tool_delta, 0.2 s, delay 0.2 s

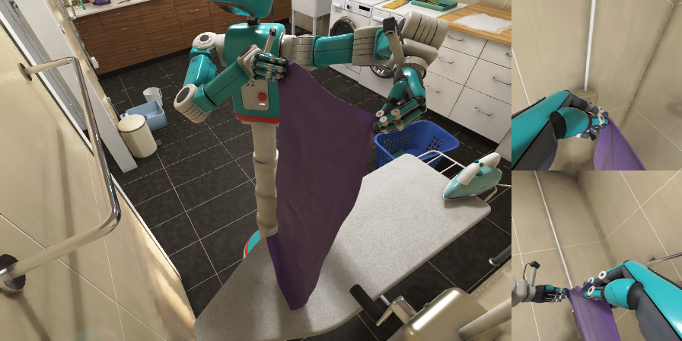R 34 240 501, 77 -5 -64, -59 -46 -67, 0, tips 10 27 83, 17 34 83, 3 31 84, -8 28 81, -17 30 72. L 147 240 308, -79 48 -37, -42 0 91, 0, tips 10 -30 83, 14 -36 84, 2 -29 83, -8 -29 81, -18 -30 72. Camera 1771, -6 72 69, 100 9 0

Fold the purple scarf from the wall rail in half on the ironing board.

R507519498495501504500t502515495i496491496m501495497r500501500l500500500 L520496505504504498501t501487495i499509497m501504498r500499500l500500500
